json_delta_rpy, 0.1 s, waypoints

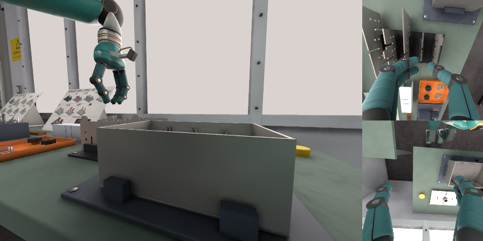R 318 -215 294, 0 0 -100, 0 100 0, 126, tips 0 -75 146, 12 74 147, -12 74 147. L 499 287 154, -1 1 -100, -100 9 1, 17, tips 0 18 145, 12 -15 146, -12 -15 146. Base. Head 11 4. Camera 185 18 117, 98 19 -8, 19 -98 0

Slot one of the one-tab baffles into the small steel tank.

{"right": {"position": {"x": 0.3, "y": -0.8, "z": 0.1}}, "left": {"position": {"x": 0.2, "y": 0.3, "z": -10.4}, "rotation": {"roll": 0.0, "pitch": -0.2, "yaw": -1.4}, "grip": 0.08, "thumb": {"thumb_x": 0.0, "thumb_y": -2.3, "thumb_z": -1.4}, "index": {"index_x": 0.0, "index_y": 1.6, "index_z": -0.6}, "middle": {"middle_x": 0.0, "middle_y": 1.6, "middle_z": -0.6}}, "base": {"forward": 0.1, "left": -0.1, "turn_left": 0.0}, "head": {"pan": -0.3, "tilt": 0.0}}
